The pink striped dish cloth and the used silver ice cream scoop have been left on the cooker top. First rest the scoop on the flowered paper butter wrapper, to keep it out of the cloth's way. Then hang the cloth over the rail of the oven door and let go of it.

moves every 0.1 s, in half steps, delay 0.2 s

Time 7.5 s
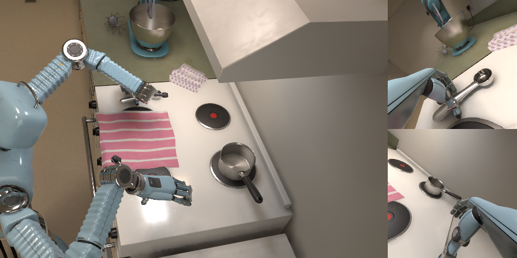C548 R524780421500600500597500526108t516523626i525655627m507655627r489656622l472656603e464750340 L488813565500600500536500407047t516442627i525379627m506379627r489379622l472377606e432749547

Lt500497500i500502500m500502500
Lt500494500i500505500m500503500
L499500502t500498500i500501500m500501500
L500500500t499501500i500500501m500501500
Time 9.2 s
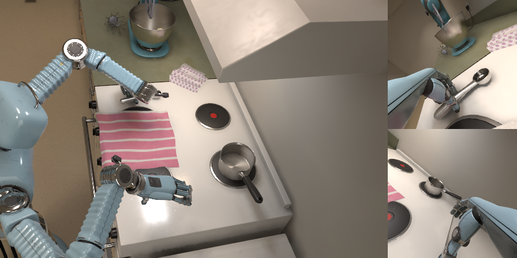C548 R524780421500600500597500526108t516523626i525655627m507655627r489656622l472656603e464751340 L489812564500600499536499407023t516430628i525392628m507391628r489393623l472393606e432747546

hold
hold
hold
L502480501i500505499e498482493
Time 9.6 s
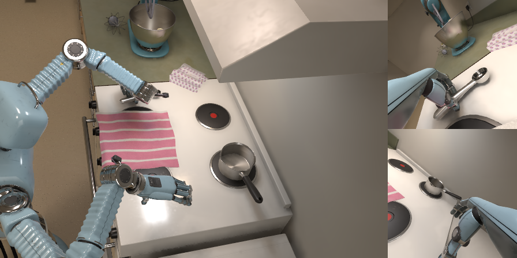C548 R524780421500600500597500526108t516523626i525655627m507655627r489656622l472656603e464751340 L489812564500600499536499407021t516429628i524392628m506391627r489393623l472394606e432747546

L505458504e499468486
L512438510503508500500e494468489
L523432522506516500500e490476494
L535452536507524498500e490486499
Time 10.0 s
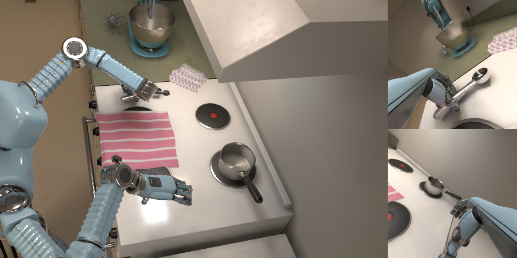C548 R524779421500600500597500526108t516523626i525655627m507655627r489656622l472656603e464750340 L489808564500600499536499407021t516429628i525392627m506391627r489393623l472394606e432744545

L543480542507530498500
L544496544508534497500
L544500544511534496500
L547500543511536496500
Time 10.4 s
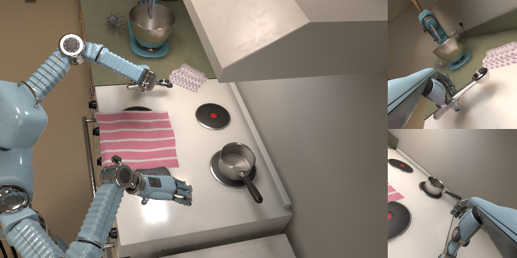C548 R524779421500600500597500526108t516523626i525655627m507655627r489656622l472656603e464750340 L498798573501600504517504401021t516429628i525392627m506391627r489392623l472394606e430741545

L547498543510536498500
L544500544508534497500
L546500545510534495500
L546500545510536495500
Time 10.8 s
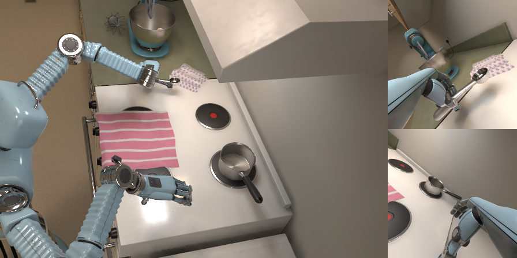C548 R524780421500600500597500526108t516523626i525655627m507655627r489656622l472656603e464750340 L507798581503599510494510401021t516429628i525392627m506391627r489392623l472394606e428743547

L546498545510536495500
L543498545510536495500
L543498545510534495500
L543500545510534495500
